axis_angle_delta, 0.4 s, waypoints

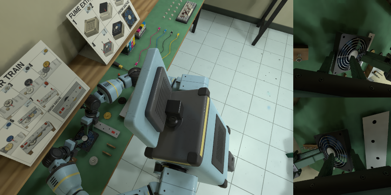R 604 79 856, 10 55 -83, -14 -82 -56, 42. L 620 176 855, -9 -53 -85, -15 -83 53, 42. Base. Camera 175 308 1892, 13 -46 -88, -96 -27 0

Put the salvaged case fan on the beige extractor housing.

right position: -2.6 0.6 0.5; rotation: 0.95 -0.28 0.11 1.1; gripper: 4.0
left position: -2.7 -0.6 0.5; rotation: -0.94 0.15 -0.32 1.1; gripper: 4.0
base: 0.0 0.0 0.0
